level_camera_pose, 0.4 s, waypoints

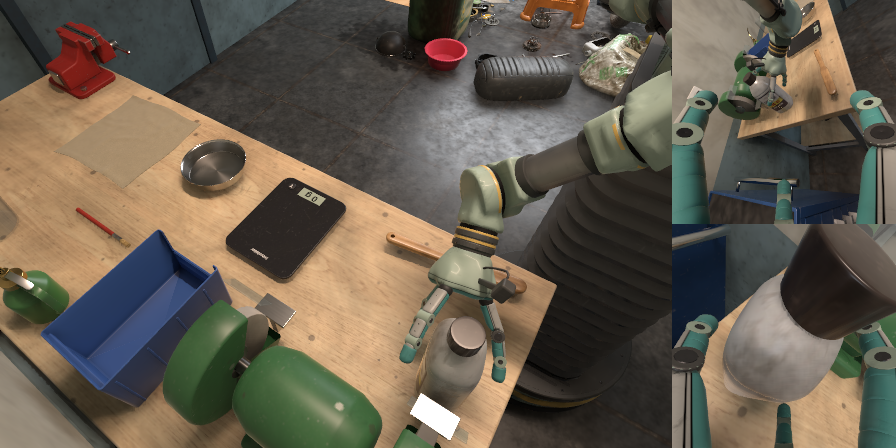R 125 589 208, -31 59 -74, -92 0 39, 142, tips 0 -82 147, 71 41 147, -71 41 147. L 492 433 224, -89 43 13, 24 21 95, 142, tips 0 82 147, 71 -41 147, -71 -41 147. Camera 707, -3 80 60, 100 4 0
R531647302469559426408500539142t500500500i500500500m500500500 L623608306411543513524521595142t500500500i500500500m500500500

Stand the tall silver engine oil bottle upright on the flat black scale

R531648302468559426408500539124t500512500i490494500m510494500
